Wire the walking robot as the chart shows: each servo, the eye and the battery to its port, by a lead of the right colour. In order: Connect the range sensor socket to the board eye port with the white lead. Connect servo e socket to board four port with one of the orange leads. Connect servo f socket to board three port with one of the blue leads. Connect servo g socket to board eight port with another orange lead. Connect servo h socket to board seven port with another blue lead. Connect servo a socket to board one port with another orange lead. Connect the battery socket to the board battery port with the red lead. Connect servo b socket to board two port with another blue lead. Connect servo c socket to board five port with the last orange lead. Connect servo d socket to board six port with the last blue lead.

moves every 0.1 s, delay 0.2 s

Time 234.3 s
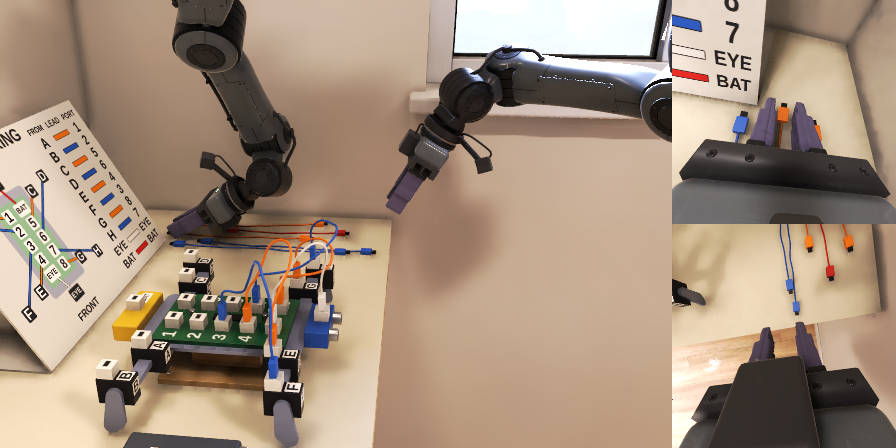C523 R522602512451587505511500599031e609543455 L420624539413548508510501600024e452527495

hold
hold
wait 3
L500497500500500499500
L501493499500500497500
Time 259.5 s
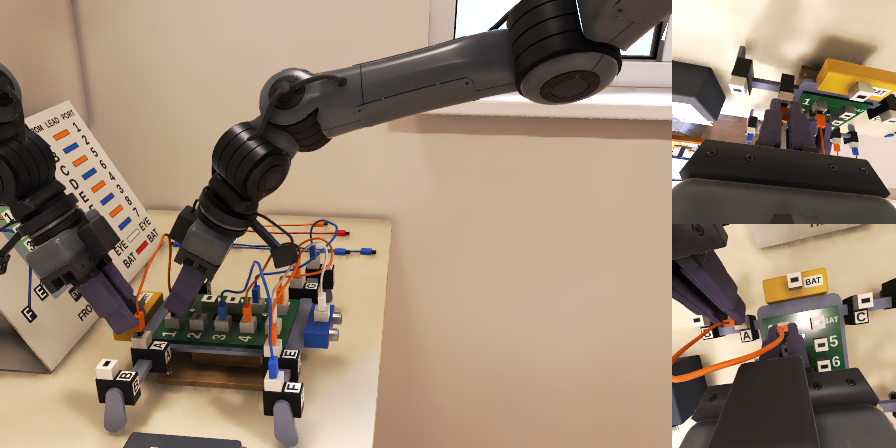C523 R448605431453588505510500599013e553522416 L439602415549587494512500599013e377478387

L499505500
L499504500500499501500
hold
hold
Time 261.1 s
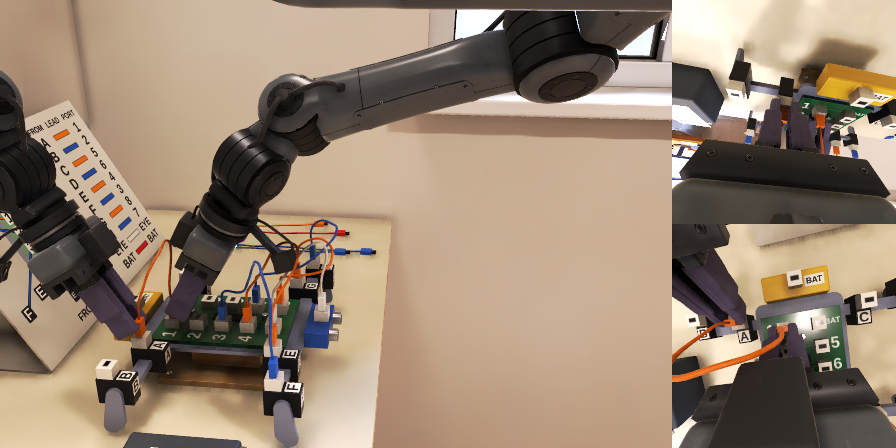C523 R448607431453588505510500599013e553522417 L439603415550586494512501599013e378480387

hold
R500503500 L499503500
R500501500 L499501500
R499500500 L499500500
R499499500 L499499500
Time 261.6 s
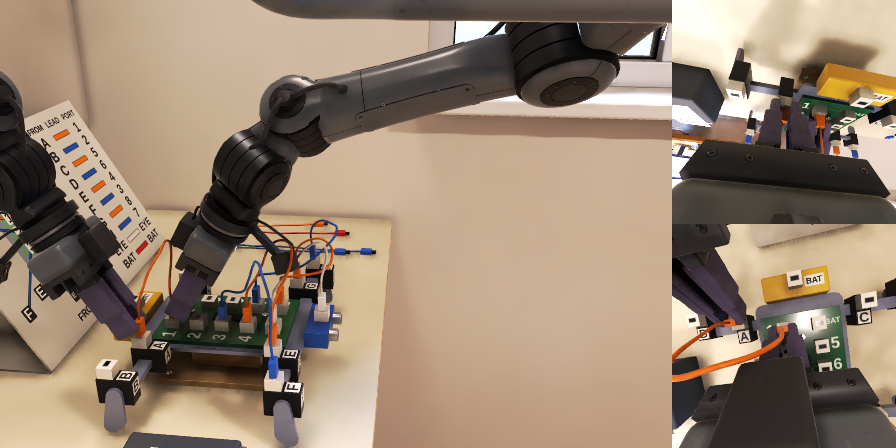C523 R448607431452588505510500599013e554523417 L439603415550586494512501599013e377481387

hold
hold
hold
R499500500500500500515 L499500500500500500515
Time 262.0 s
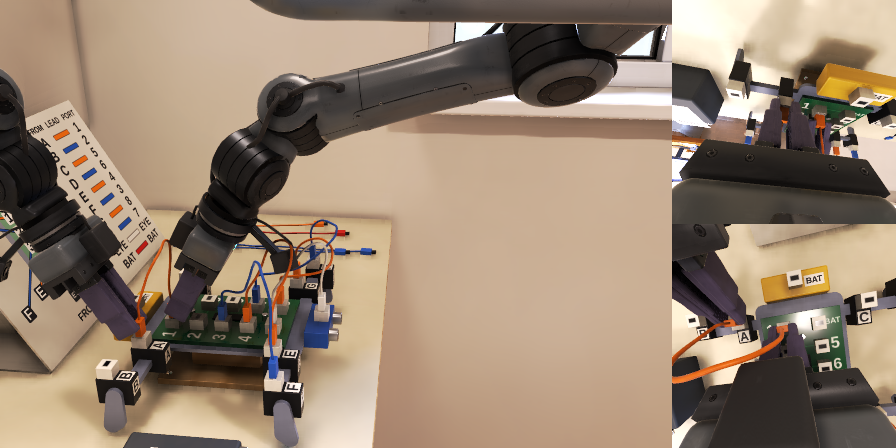C523 R448607431453588505510500599013e553523417 L439603415549587494511500599013e377480387

R499500500500500500513 L499500500500500500513
hold
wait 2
R500501500
hold
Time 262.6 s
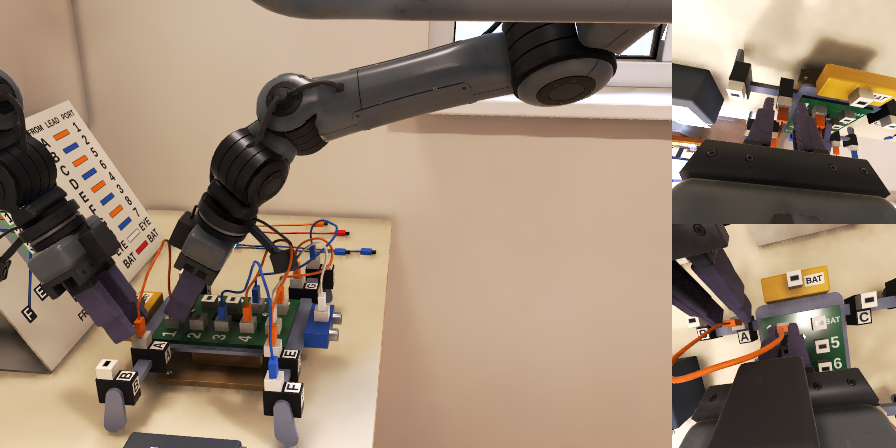C523 R448606431453588505510500599022e553523417 L439603415549587494511500599026e377480387

hold
hold
R498498500500500502500 L499496500
R494496501501500503500 L497492500
R491495501501501505500 L494487501
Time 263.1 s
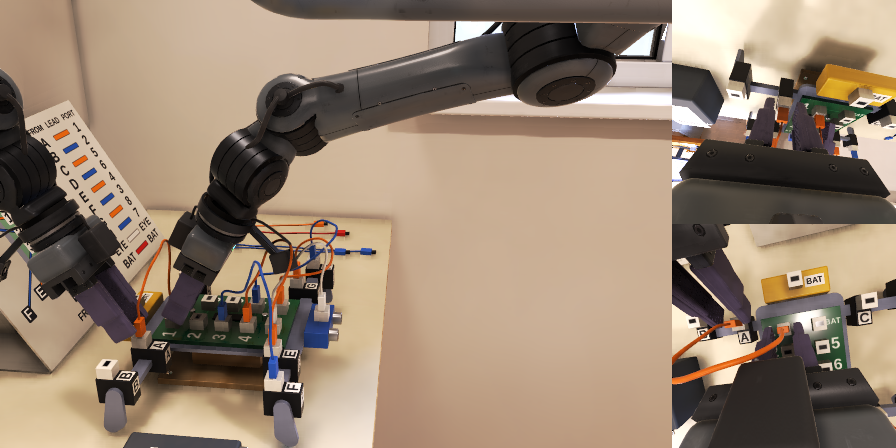C523 R448607431453588505510500599026e553523417 L439603415549587494511500599026e377480387

R489493501501501506500 L492484501500500500504
R489493502501501507500 L491483501
R488492502501502507500 L491483500
R489492501501502506500 L491484500
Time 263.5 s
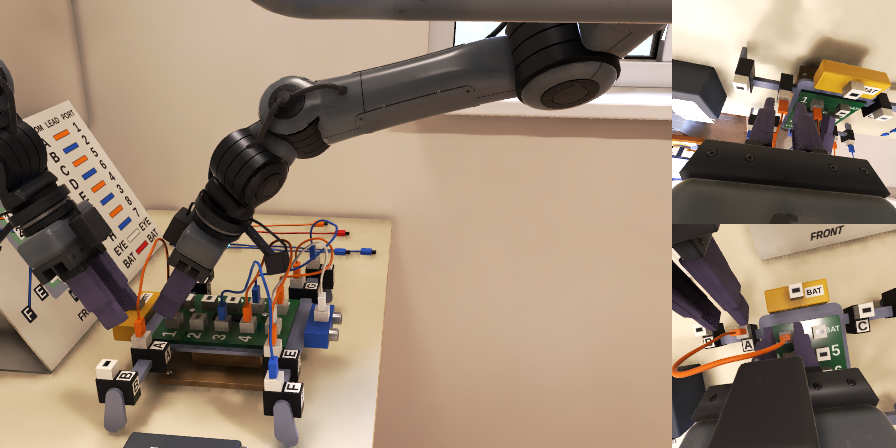C523 R444604431447585506511500599026e554524417 L436598415549587494511500599026e377475385

R490492501501501506500 L491484501
R492493502500501505500 L493487502
R494495501500501504500 L495491501
L498495500
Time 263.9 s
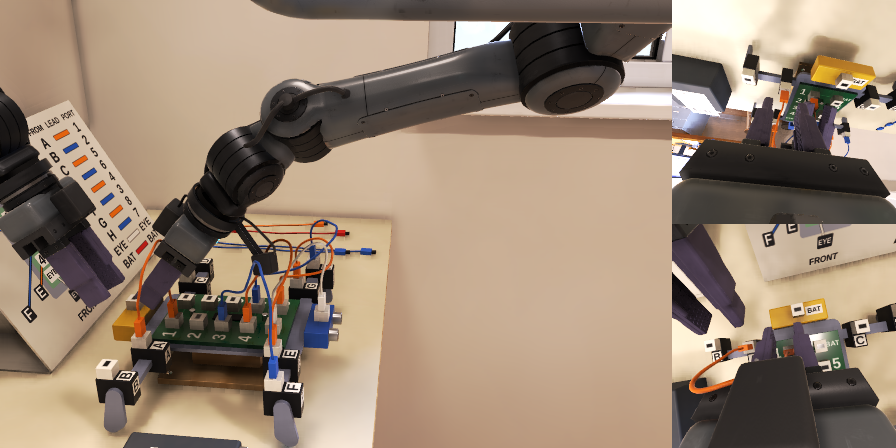C523 R439601432439579509513499599026e555525416 L432591415549587494511500599030e376467384

L499499500500500500503
hold
L500500500
R500500500
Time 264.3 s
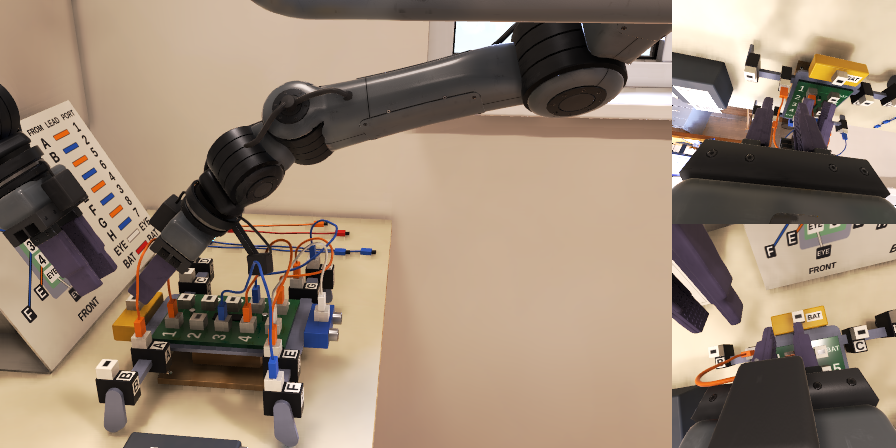C523 R437599432437577509514500599026e555525416 L431588416549587494511500599030e376464383

L500500500500500500496
hold
hold
R500497500 L500500501
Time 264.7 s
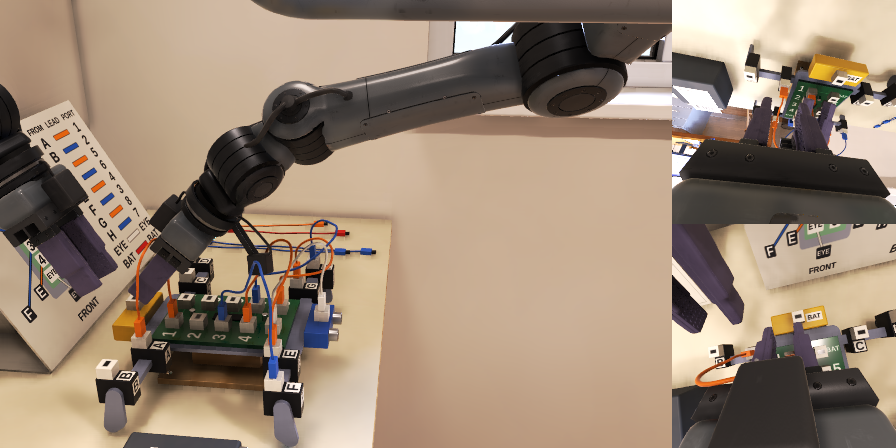C523 R437599432437577509514500599026e555525416 L431588416549587494511500599033e376464383

R501493500 L501500504
R503487500 L502499508
R504482500 L502499510
R505477499e509493509 L501500512
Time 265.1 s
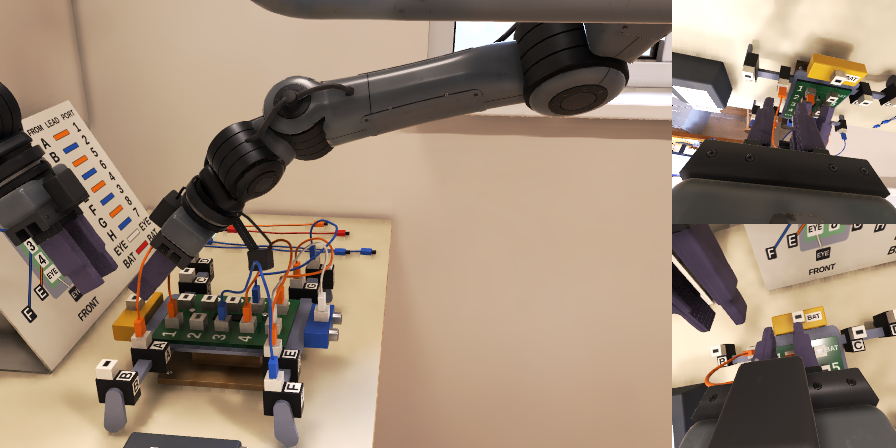C523 R438597432437577509514500599026e556525416 L431588417549587494511500599028e376465383

R506474499 L501500513
R510474499 L501499514500501500500
R515475498 L502499514
R519474498 L502499515
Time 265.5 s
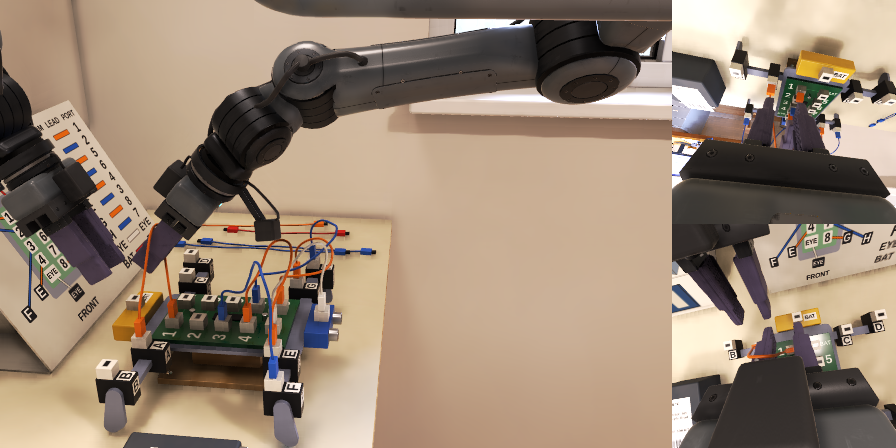C523 R441588431437577510514500599026e560523420 L432588422549587494511500599028e376467384

R522481499 L503500514
R522484499500500499500 L503500514
R522487499500500498505e516494507 L502499514500500501500
R523489502499500497500 L502500513
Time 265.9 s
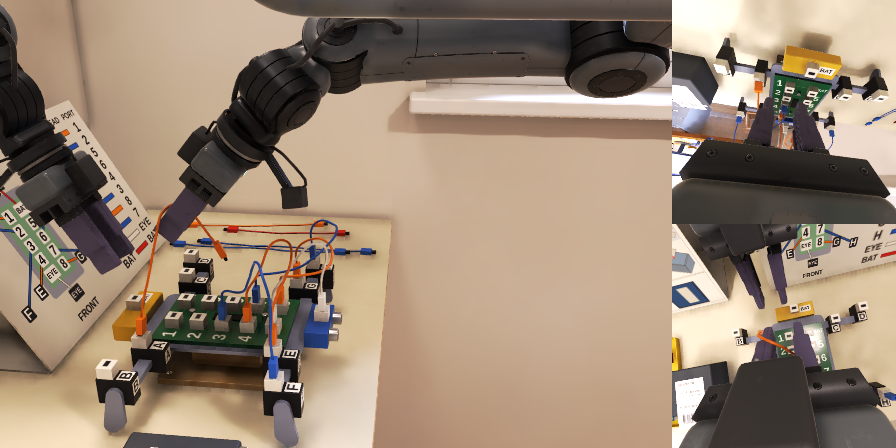C523 R449578431437577510515500599026e569522423 L433588428549587494512500599028e377471386

R526490505499499496503 L502500513
R528492507499499496500 L502499513
R528494507499499497500 L501499513
R527497507499499497500 L501500513500501500500
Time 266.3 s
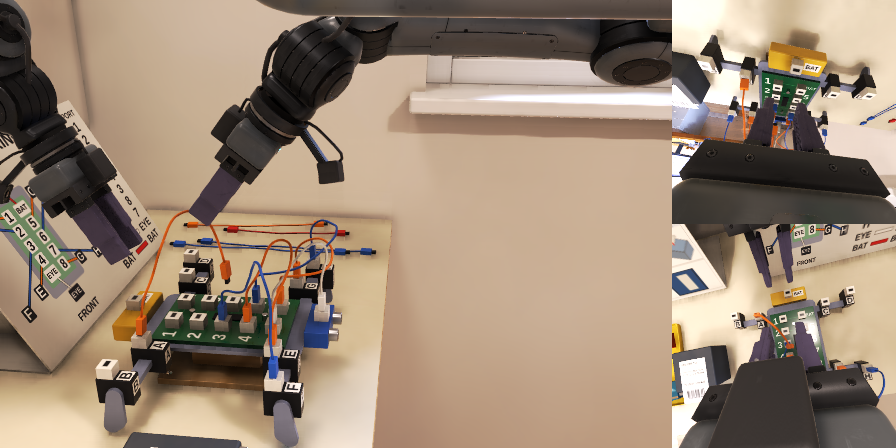C523 R460572432441580509514499599031e577520426 L434587434548587494512501599028e377476388

R526499507500500497500 L503500512
R525500507500500498500 L503500512
R526501508500499498503 L503500511
R526501508e522494502 L504500512
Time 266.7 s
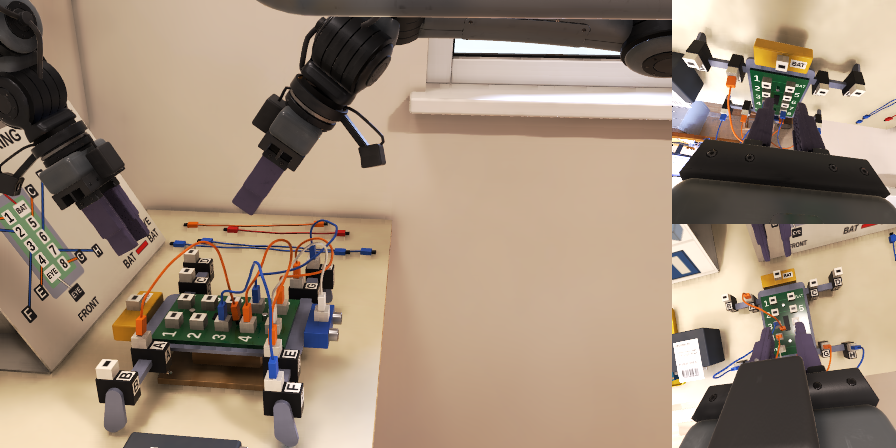C523 R472571435444582508514499599029e586518428 L435587440548587493513500599028e378480390

R526502509499500499500 L505500511
R526502508499500498500 L507500510
R526501509 L508500510
R525501509500500498500 L509500511
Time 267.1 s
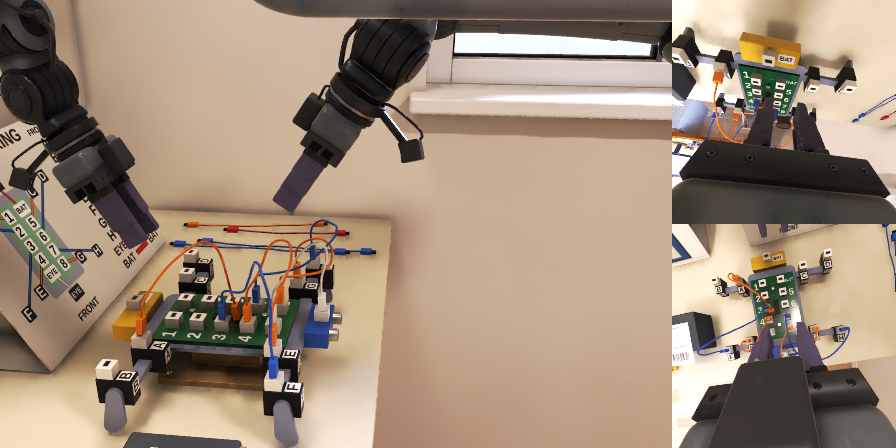C523 R484572439446584507513500599033e595516428 L436587445548587493513501599028e379484392

R526501510 L511500511
R525501510500499499500 L510500510
R526503511499499498503 L511501509
R526503511 L511501508
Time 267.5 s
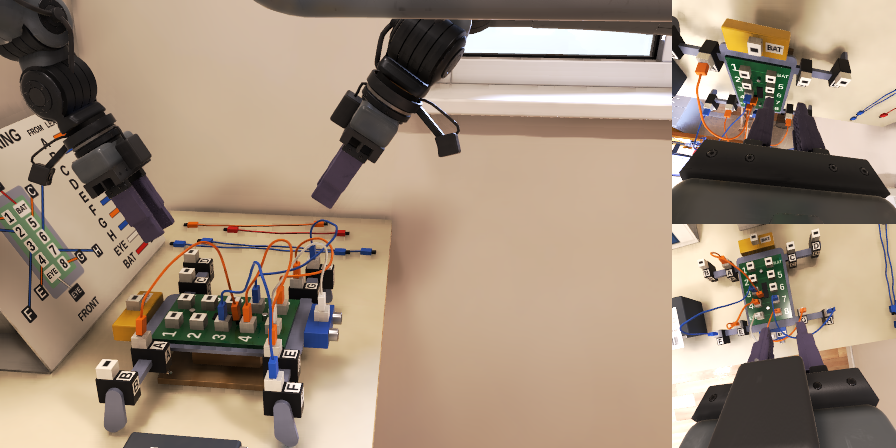C523 R495572443448585507513499599033e605514427 L441587450548587493513500599028e381488395

R526503511500500499500 L512501508
R523503510500500499500 L511501508
R519502509500500499495 L510501507
R513501507500500499500 L506500504
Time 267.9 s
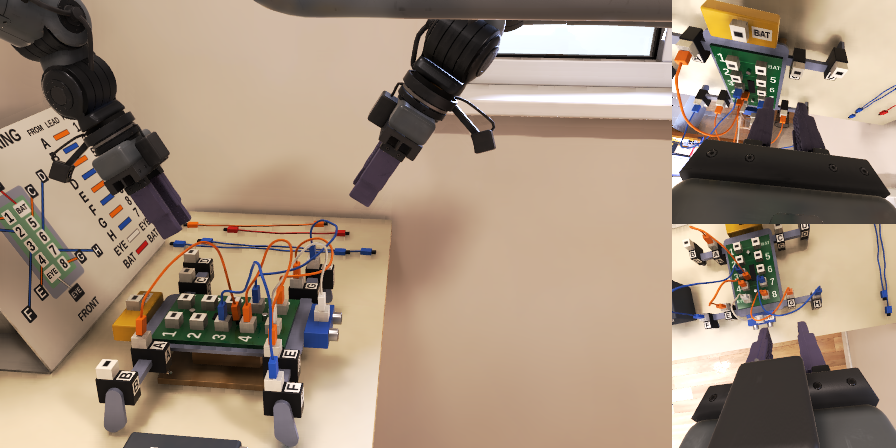C523 R507573448449586506512500599036e613512425 L446587453548587493513500599028e383492399

R509501504 L503500502
R504500502500500499505
L500500501
R499500500500500500500
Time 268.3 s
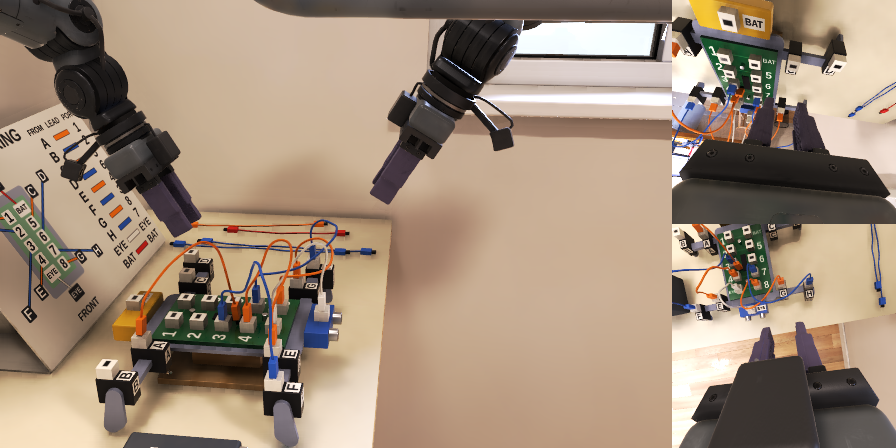C523 R512574450450587506512500599031e618511423 L448588455548587493513501599028e384495400

hold
hold
hold
B500500505
B499501519
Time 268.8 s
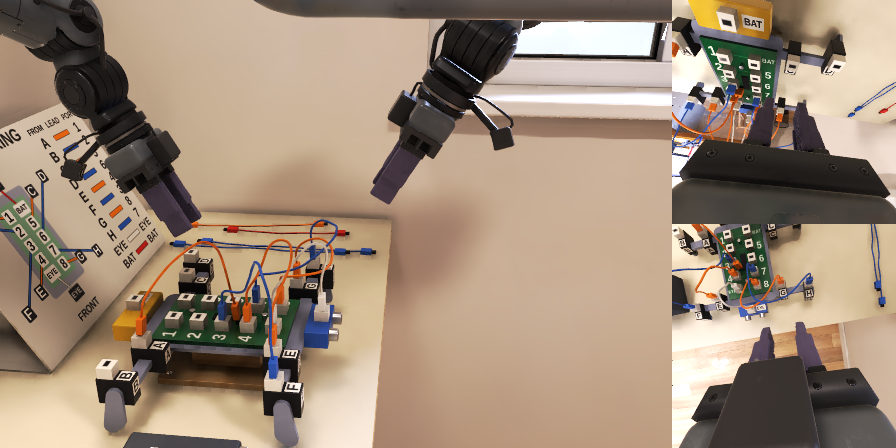C523 R512574450451587506512500599031e617511424 L448588455548587493513500599028e384495401

R500500500 B498503536
B497504545
B497503542
B498502528
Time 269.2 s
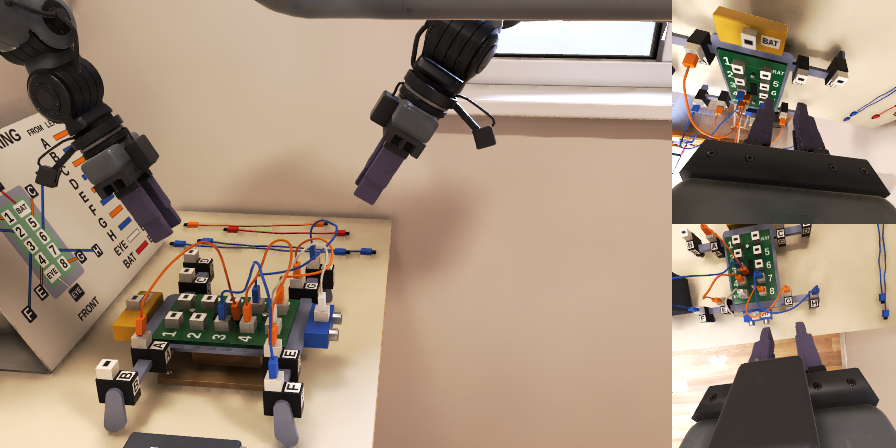C523 R504574449450587502504500600031e613511428 L440588449548587497506501600028e381495393

hold
hold
hold
hold
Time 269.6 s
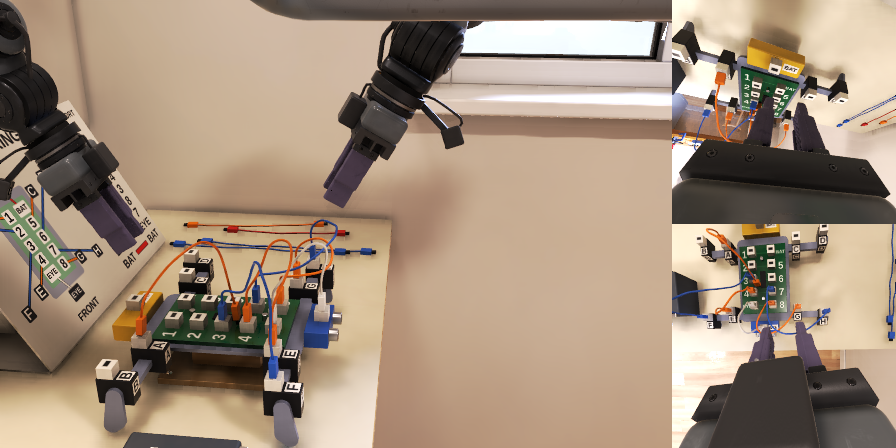C523 R497574447450587499497500600031e605511436 L433588442549587500499500600028e377495379

hold
R499499499 L499500495500501500500
R498499497500501499500 L499500489500502500500
R496498494500502498500 L496501481500503500500
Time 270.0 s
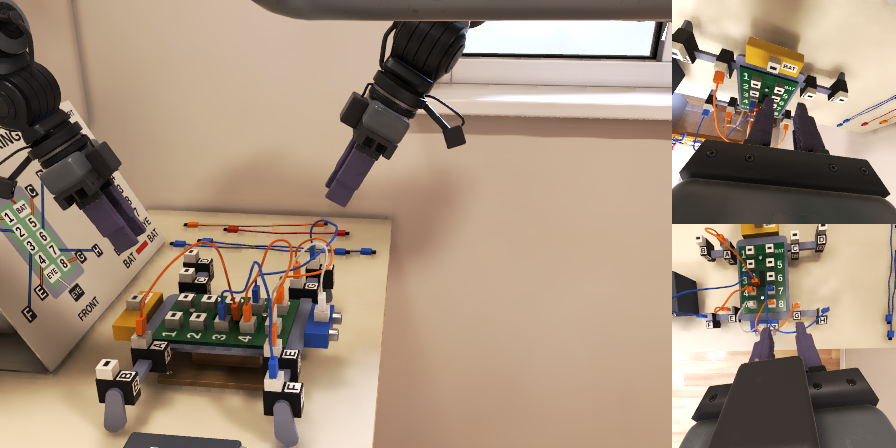C523 R497574447450587499498500600031e605511435 L433588443549587500499500600028e378495380

R495497492500503497500 L495503476500504500500
R494496491500503497500 L495504474500504500500
R493496491500503497500 L497504475500504500500
R493496490500503496500 L497505476500505500500
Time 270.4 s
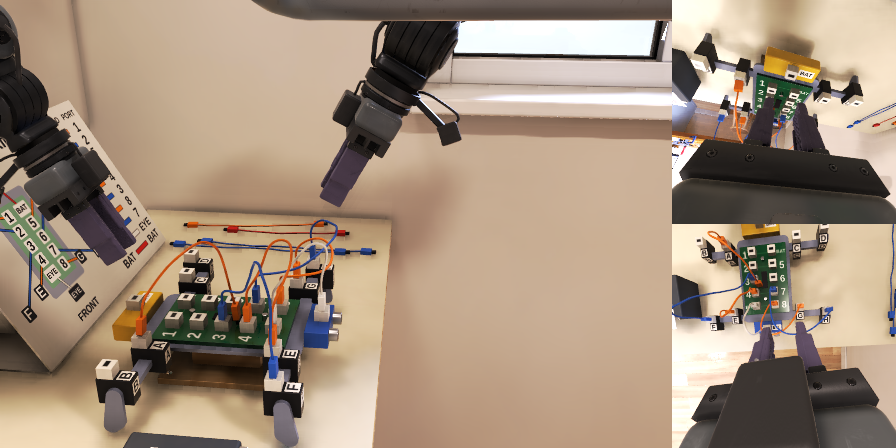C523 R495573444453588501501500600031e603511436 L431588434548588498504500600028e376491376

R494496490499503496500 L497505477500505500500
R495495491499503497500 L499506480500503500500
R495495491500503497500 L502508482500502500500
R494496491500503497500e485493506 L508510484
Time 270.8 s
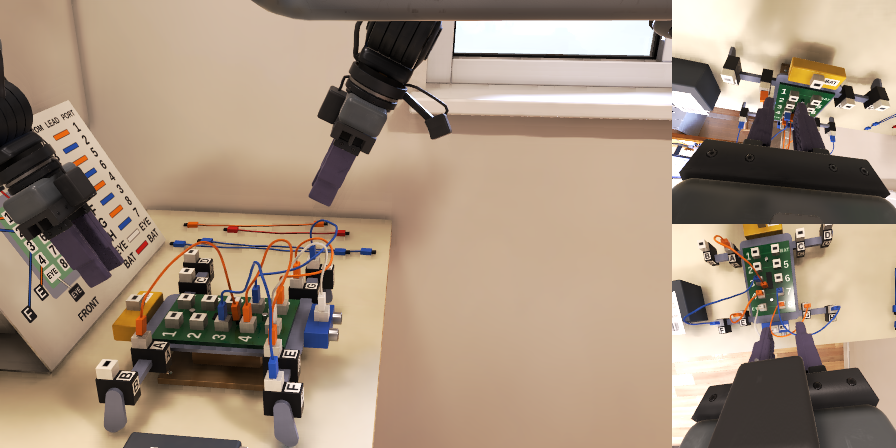C523 R493571440458591502506500600031e597510438 L430591423548588495511500599028e374487372

R494497491500502497500 L512511486
R496497494500502497500e488489507 L512510490
R497498496 L509507494
Re496493504 L504503498
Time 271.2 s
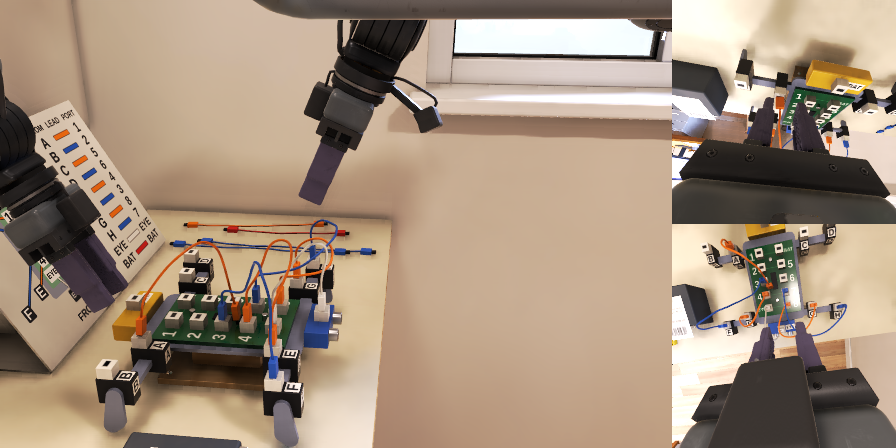C523 R490569436462592504510500600031e590508441 L434595417548588494512500599028e374486370

R499500499 L501501499
hold
hold
L502502500
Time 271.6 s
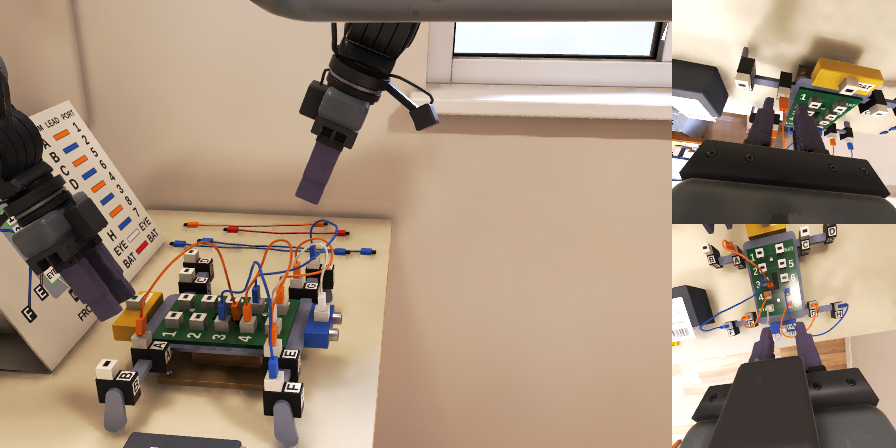C523 R490569435463593504510500599031e588504443 L435596416548588494512500599028e374488370

L503505499
L504507499
L504508499
L505509499
L505509499500499501500
